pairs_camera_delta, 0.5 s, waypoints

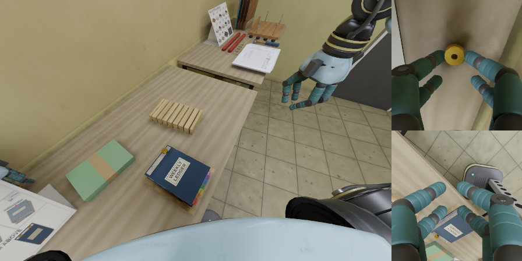R 290 -81 374, 0 60 80, 34 76 -56, 12, tips 18 -21 131, 19 8 131, -19 8 131, -19 -21 131. L -697 207 519, 0 59 80, -93 -31 23, 21, tips 19 16 131, 19 -21 133, -19 -28 131, -19 28 131. Base. Camera 568, 0 -59 -80

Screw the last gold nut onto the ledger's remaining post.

R: position x=+0 y=+0 z=+0 grip=+1 index index_x=+0 index_y=+0 index_z=+0 middle middle_x=+0 middle_y=+0 middle_z=+0 ring ring_x=+0 ring_y=+0 ring_z=+0 | L: position x=+6 y=-115 z=-157 rotation rx=-0.1 ry=-0.3 rz=-0.5 grip=-15 thumb thumb_x=+0 thumb_y=-7 thumb_z=-2 index index_x=+0 index_y=+11 index_z=-3 middle middle_x=+0 middle_y=+0 middle_z=+0 ring ring_x=+0 ring_y=+0 ring_z=+0 | base forward=+0 left=+0 turn_left=+0.0
